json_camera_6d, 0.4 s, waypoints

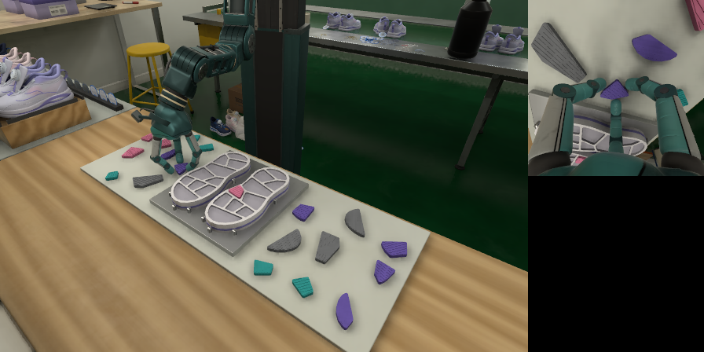R -212 -30 819, 2 81 59, 74 -41 54, 35, tips 0 -26 153, 22 13 152, -22 13 152. Base. Camera 1300, -1 -81 -59
{"arm": {"position": [-0.212, -0.030, 0.819], "rotation": [-0.676, -0.425, 0.601, 0.736, -0.409, 0.539], "gripper": 0.035, "thumb": [0.000, -0.026, 0.153], "index": [0.022, 0.013, 0.152], "middle": [-0.022, 0.013, 0.152]}, "base": [0.000, 0.000, 0.000]}

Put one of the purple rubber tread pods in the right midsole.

{"arm": {"position": [-0.212, -0.030, 0.819], "rotation": [-0.686, -0.421, 0.594, 0.728, -0.412, 0.548], "gripper": 0.025, "thumb": [0.000, -0.020, 0.153], "index": [0.018, 0.010, 0.152], "middle": [-0.018, 0.011, 0.152]}, "base": [0.000, 0.000, 0.000]}
